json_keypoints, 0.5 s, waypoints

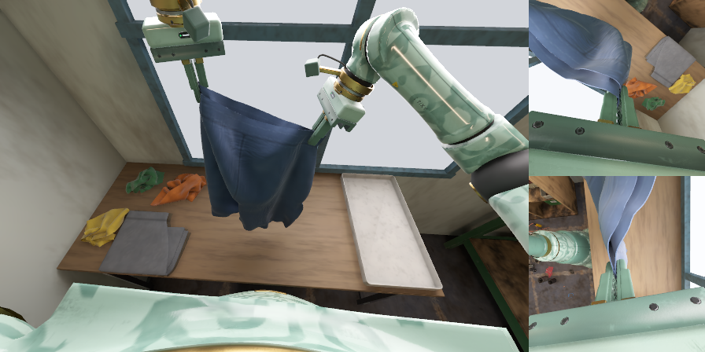R 453 -76 1340, -6 37 -93, 99 16 0, 3. L 443 163 1444, 0 0 -100, -37 93 0, 3. Base. Head 5 52. Camera 88 7 1650, 61 5 -79, 9 -100 0
{"right": {"points": [460.3, -120.1, 1451.4, 441.2, -78.2, 1340.0, 464.2, -74.4, 1339.9]}, "left": {"points": [442.3, 162.8, 1563.8, 438.4, 173.6, 1443.8, 447.0, 152.0, 1443.8]}, "base": [0.0, 0.0, 0.000], "head": [0.088, 0.906]}

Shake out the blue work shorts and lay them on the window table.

{"right": {"points": [456.9, -133.8, 1481.9, 443.4, -104.4, 1365.9, 463.3, -102.0, 1366.0]}, "left": {"points": [443.7, 163.0, 1558.4, 437.3, 170.0, 1438.3, 450.8, 155.2, 1438.4]}, "base": [0.2, -0.1, 0.000]}
